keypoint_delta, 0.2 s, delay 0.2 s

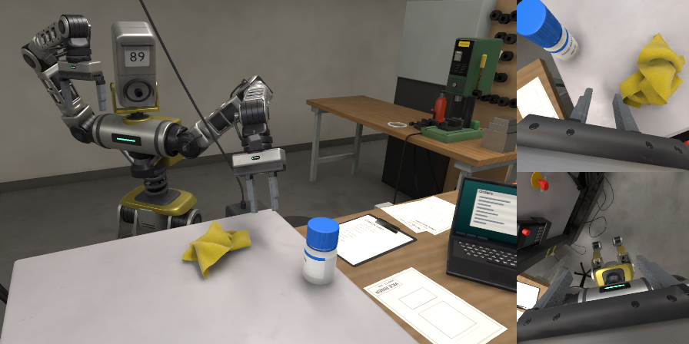R -491 244 1095, 0 100 0, -94 0 33, 110. L 22 386 754, 13 89 -43, -95 24 21, 36. Camera 473, 1 37 93, 100 -2 0

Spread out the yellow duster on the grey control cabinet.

R500500500 L493500493488501500501502498
